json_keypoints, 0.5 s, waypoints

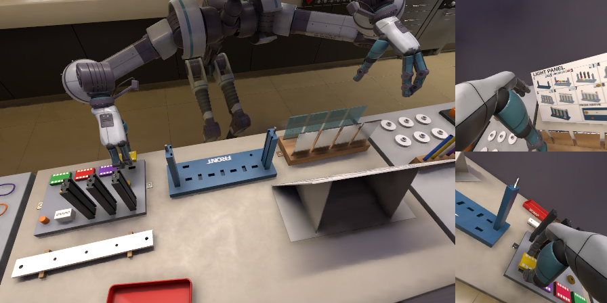R 581 -562 68, 3 0 -100, 98 -18 3, 32, tips 21 30 153, 30 83 155, 6 84 154. L 790 201 281, 22 -8 -97, -95 -24 -20, 119, tips 21 14 152, 30 -130 154, 6 -130 154. Camera 1136 -459 669, -57 27 -78, 40 91 2
{"right": {"points": [577.5, -561.5, 187.6, 555.0, -557.3, 66.9, 606.6, -566.6, 68.4], "thumb": [21.2, 30.5, 153.2], "index": [29.6, 82.7, 155.0], "middle": [5.8, 83.8, 154.1]}, "left": {"points": [762.8, 210.6, 397.6, 723.9, 183.5, 267.4, 855.8, 217.5, 295.0], "thumb": [21.4, 13.5, 151.9], "index": [29.9, -129.6, 153.6], "middle": [5.8, -130.1, 154.5]}}

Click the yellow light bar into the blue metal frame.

{"right": {"points": [594.8, -368.0, 200.2, 579.6, -365.1, 79.7, 616.4, -371.8, 80.7], "thumb": [23.5, 53.3, 147.1], "index": [29.8, 66.1, 150.6], "middle": [6.0, 77.1, 152.0]}, "left": {"points": [762.9, 210.5, 397.6, 723.9, 183.3, 267.3, 855.8, 217.3, 294.9]}}
